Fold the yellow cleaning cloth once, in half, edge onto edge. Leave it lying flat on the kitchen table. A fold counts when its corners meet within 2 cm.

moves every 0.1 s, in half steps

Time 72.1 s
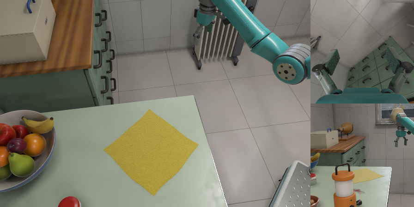C551 R546665471500600500440500420096

R501498498
R486498489505494504500
R462496471511484511500
R443496456511474511500
R435498447507470508500
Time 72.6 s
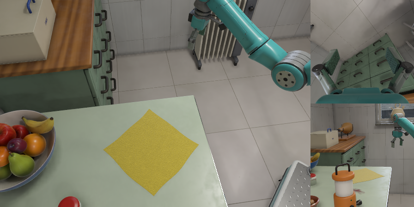C551 R536665464494600506452502412096

R430498440500468503500
R431500436498466499497
R433498433497466498500
R433498430497466498492
R435500430497466498500
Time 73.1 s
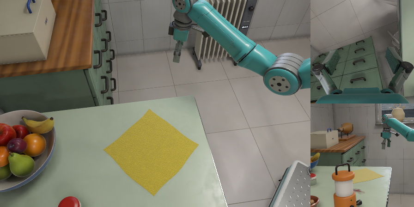C551 R517665446494600502483501402092

R438500427495466496486
R440500423495466496500
R442502422494466495493
R444504422494466495500
R446504420495466496493
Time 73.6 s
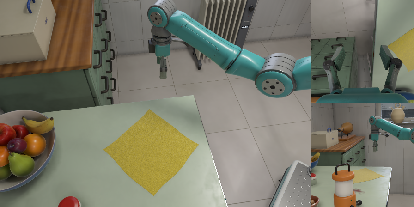C551 R500667425500600495516496401073

R448504417496466499500
R449508415497466500494
R451510414499466502500
R455510412499466502497
R459512410496468502500
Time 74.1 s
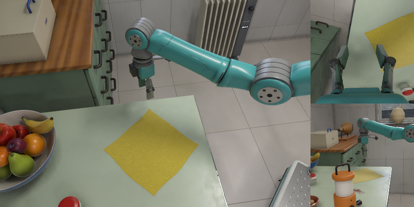C551 R486670401502600494547493412060

R460514408496468502500
R463516408498466503500
R465518407499466502500
R472518418499472502500
R479514433498476503500
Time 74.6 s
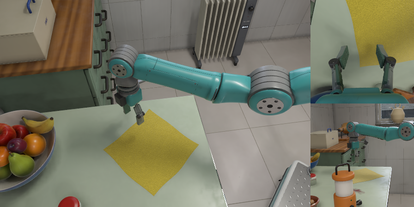C551 R476676377503600492571492430060

R489510456497484500500
R496502482
hold
hold
hold
hold
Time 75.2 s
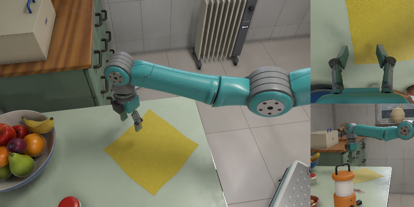C551 R475677373504600492574492433060

R504494501
hold
hold
R503496500
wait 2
R499522504498500503500
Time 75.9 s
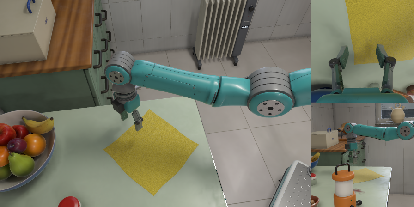C551 R475676373504600492574492433060

R497546508496500505500
R498554506495500506500
R499550502495500506500
R502538501496500505500
R502520501
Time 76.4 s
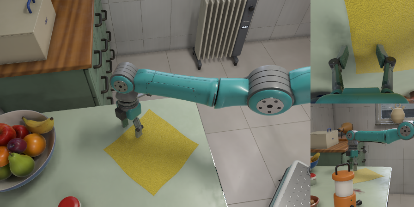C551 R474690374500599488574492434060

R502510501
R503506500
hold
hold
R515500491
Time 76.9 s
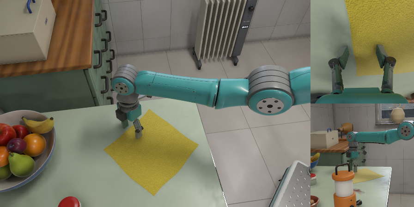C551 R474692374499599488574493434060

R523498483497500498500
R522490482493500492500
R518482486488500486500
R516478489485500486500
R516476489484500488500
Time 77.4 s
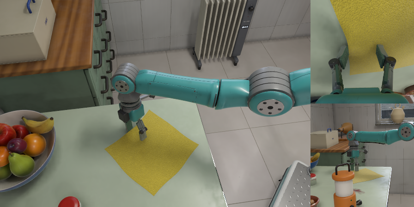C551 R478689370506598480573482435060

R517476488485500491500
R517478488486498492500
R516480489486498492500
R516482489488500493500
R517490488492500494500
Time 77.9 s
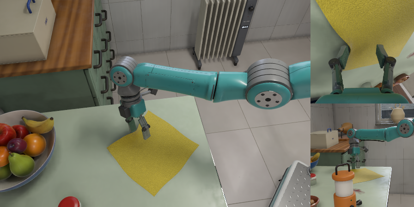C551 R482684367514594468572468438060

R518496486495500494500
R512496491498500496500
hold
hold
hold
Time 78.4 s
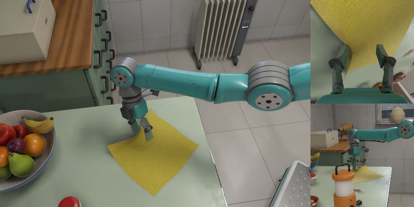C551 R484684366517593466571465439060

hold
hold
R502498497
hold
R501498498
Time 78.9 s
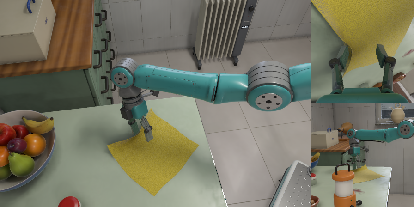C551 R484684365517592466571465439060

hold
hold
R503496500
hold
hold
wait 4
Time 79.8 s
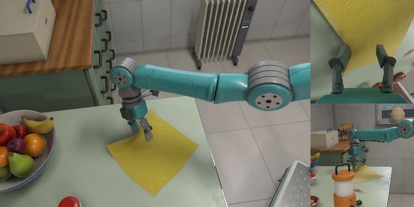C551 R484684365517593466571465439060

R498506503503502502500
R491516508508504506480
R486516515514502508500
R481512518517500511460
R476508522521500516460
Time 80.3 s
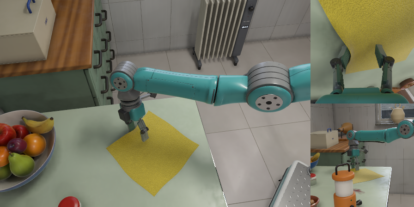C551 R479688369510597476572477435049

R477508523521502519460
R486504515515502514500
hold
hold
R503498500500500500484
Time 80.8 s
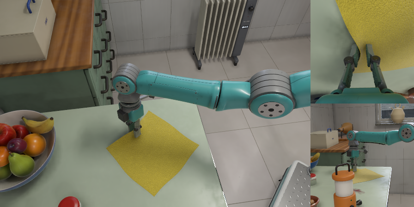C551 R477689371502599485573488433014

hold
R502496501
hold
R504492498
R512478491500500503500
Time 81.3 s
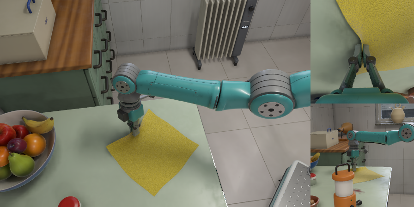C551 R477688371502599485573488433002

R521462483502500504500
R534458473
R543462460
R555474449
R565486442
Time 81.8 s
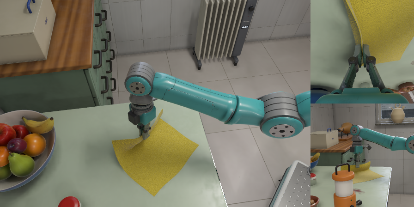C551 R488680361500599486573491432002

R571500438
R568512439
R560522445500498500500
R552528452
R540530465
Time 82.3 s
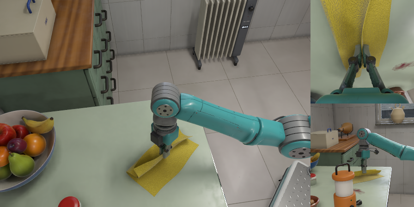C551 R504685346500599486574491433002

R527526475
R514514488498500499500
R505504496
R503498500
hold
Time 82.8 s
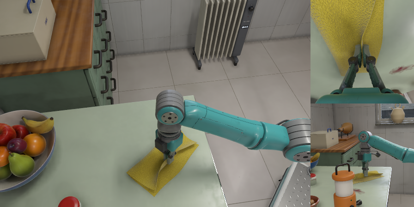C551 R506688344500599486573490433002

hold
hold
hold
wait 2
R503498500
R505498496
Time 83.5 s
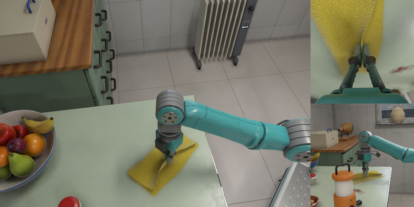C551 R507688344500599486573490433002

R508498493500500500518
R506498495
hold
hold
hold
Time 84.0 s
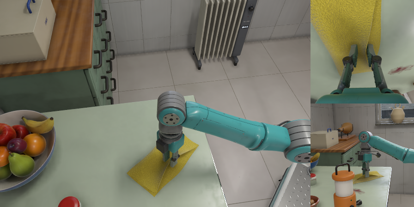C551 R507689343501599486573490433020

hold
R503498500500500500524
R503496500
R500492500502500501537
R500480500501500506500
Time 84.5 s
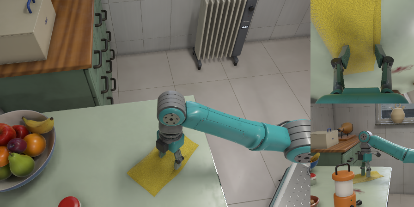C551 R507688343500599486574491433062

R503464500500500513516
R506442499501500518500
R504422501500500526500
R504408501501500528500
R503402500502500530500
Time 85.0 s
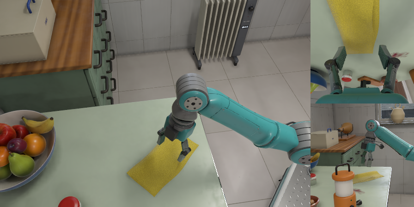C551 R508668343478597487574508433070

R503412500502500527500
R506430499501500521500
R503460500
R500488500500500503500
hold
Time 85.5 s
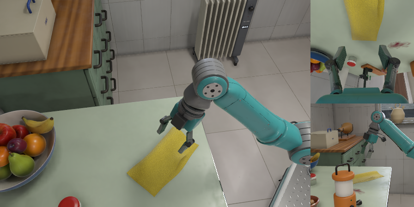C551 R508656343466593488572518433070

R503498500
hold
hold
hold
hold
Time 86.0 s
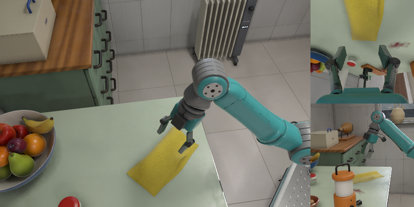C551 R508656343466593488572518433070

hold
hold
hold
hold
hold
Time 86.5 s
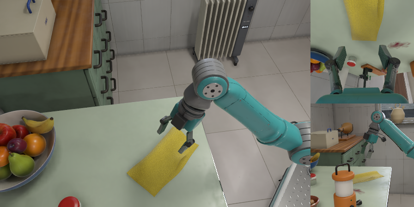C551 R508656343466593488572518433070

done
